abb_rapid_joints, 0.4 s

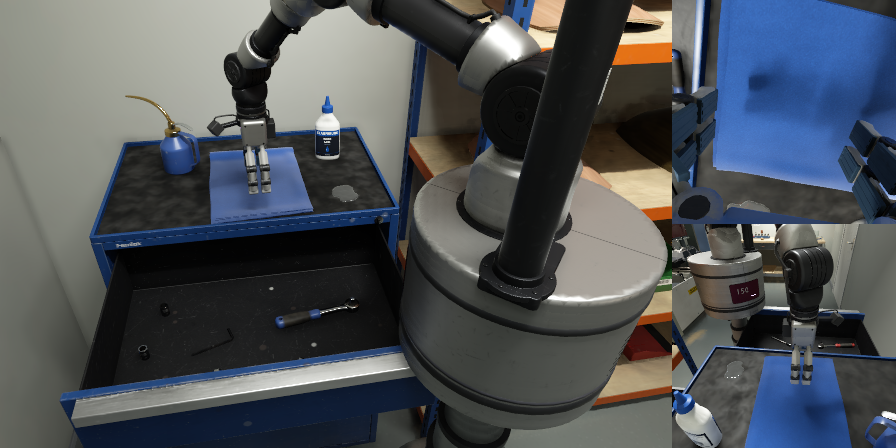R joints 8 65 70 0 45 -55, 617 -82 249, 0 0 -100, 73 -68 0, 120. Torso joints 280. Camera -89 638 824, 46 -68 -58, -83 -56 1
MoveAbsJ [8.0,64.9,70.1,0.3,45.0,-55.3], vmax, fine, tool0;
g_MoveTo 119.7;
Set_torso [280.0];

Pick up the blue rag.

MoveAbsJ [7.9,71.2,66.6,-0.3,42.0,-54.2], vmax, fine, tool0;
